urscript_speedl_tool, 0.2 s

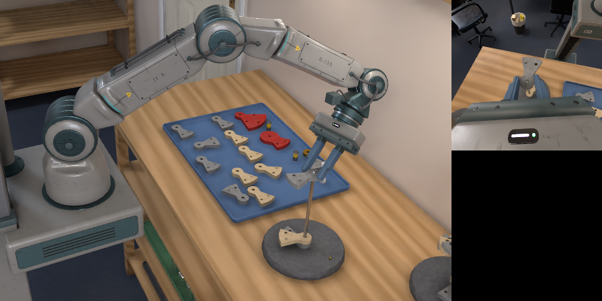R 222 785 1099, -50 70 -50, -71 0 71, 30. Base. Camera 1024, 2 56 83, 100 -3 0

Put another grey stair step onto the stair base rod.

speedl(in_tool([-0.048, 0.002, 0.046, 0.00, 0.00, 0.00]), a=5)
rq_move(206)
set_base([0.000, 0.000, 0.00])
